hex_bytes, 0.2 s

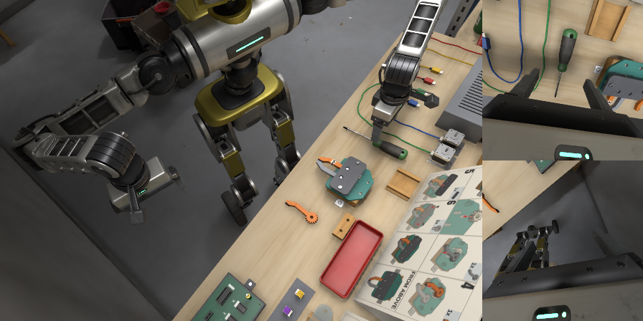R -276 621 264, 0 100 0, -86 0 -51, 110. L 287 782 522, 4 100 -4, -64 0 -76, 86. Base. Camera 881, -13 86 49, 99 15 0

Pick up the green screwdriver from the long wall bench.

8008008008008008000007E980792280C808800720800800800
